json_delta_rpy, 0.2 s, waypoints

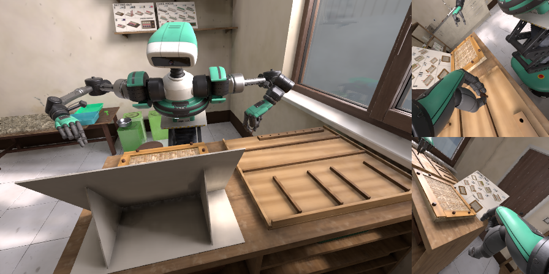R 425 -383 113, 35 33 -88, 64 60 48, 50, tips 15 2 124, 15 91 125, 6 44 74, -9 40 66, -21 40 59. L 389 318 97, 0 -1 -100, -10 99 -1, 6, tips 15 -36 124, 23 -56 125, 6 -57 125, -10 -42 56, -22 -42 51. Base. Camera 1098 70 476, -87 5 -49, 8 100 -4

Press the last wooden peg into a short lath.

{"right": {"position": {"x": -0.1, "y": -0.1, "z": 0.0}, "grip": 0.52, "thumb": {"thumb_x": -0.2, "thumb_y": -0.2, "thumb_z": 0.0}, "index": {"index_x": 0.0, "index_y": 0.2, "index_z": 0.0}, "middle": {"middle_x": 0.0, "middle_y": 0.0, "middle_z": 0.1}, "ring": {"ring_x": 0.0, "ring_y": 0.0, "ring_z": 0.1}, "little": {"little_x": 0.1, "little_y": 0.0, "little_z": 0.0}}, "left": {"position": {"x": 34.4, "y": -46.7, "z": -0.3}, "rotation": {"roll": -0.7, "pitch": -0.2, "yaw": 0.0}, "grip": 0.00, "thumb": {"thumb_x": 0.0, "thumb_y": -10.0, "thumb_z": -3.2}, "index": {"index_x": -0.9, "index_y": 4.8, "index_z": -1.4}, "middle": {"middle_x": -1.0, "middle_y": 6.0, "middle_z": -3.0}, "ring": {"ring_x": 0.2, "ring_y": -1.3, "ring_z": -0.4}, "little": {"little_x": 0.4, "little_y": 0.0, "little_z": -0.1}}, "base": {"forward": 0.0, "left": -0.1, "turn_left": 0.0}}
